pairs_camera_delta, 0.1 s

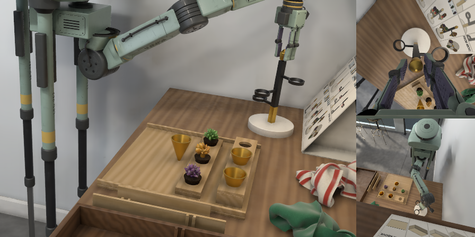R 352 -218 1484, -9 92 39, 62 35 -70, 35. Base. Camera 619, 9 -92 -39

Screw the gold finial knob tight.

position x=+0 y=+0 z=+0 rotation rx=+1.0 ry=-10.3 rz=-4.4
